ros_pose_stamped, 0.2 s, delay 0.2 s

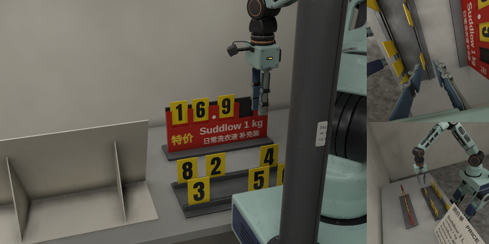R 503 -80 210, 1 0 -100, 100 0 1, 32. Base. Camera -470 394 634, 89 -22 -40, -26 -97 -4
pose: {position: {x: 0.5026, y: -0.0802, z: 0.2099}, orientation: {x: 0.708, y: 0.706, z: 0.001, w: 0.003}}
gripper: {position: 0.0320}
base: {forward: 0.0000, left: 0.0000, turn_left: 0.000}

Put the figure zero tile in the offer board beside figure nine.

pose: {position: {x: 0.4106, y: -0.0968, z: 0.1906}, orientation: {x: 0.708, y: 0.707, z: -0.002, w: -0.002}}
base: {forward: -0.0001, left: -0.0001, turn_left: 0.000}
